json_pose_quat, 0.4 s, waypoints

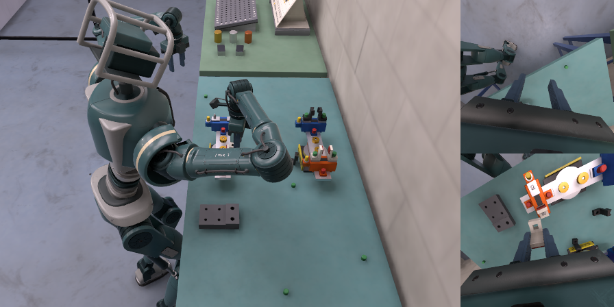R 316 -171 220, 0 0 -100, 67 74 0, 23. L 337 335 230, 0 -1 -100, 96 27 0, 47. Base. Camera -212 -964 1110, 38 60 -70, 85 -52 2
{"right": {"position": [0.316, -0.171, 0.220], "rotation": [0.001, -0.360, -0.933, -0.001], "gripper": 0.023}, "left": {"position": [0.337, 0.335, 0.230], "rotation": [0.004, 0.603, 0.797, -0.001], "gripper": 0.047}, "base": [0.000, 0.000, 0.000]}

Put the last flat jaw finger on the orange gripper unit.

{"right": {"position": [0.273, -0.115, 0.209], "rotation": [0.006, -0.274, -0.962, 0.000], "gripper": 0.000}}
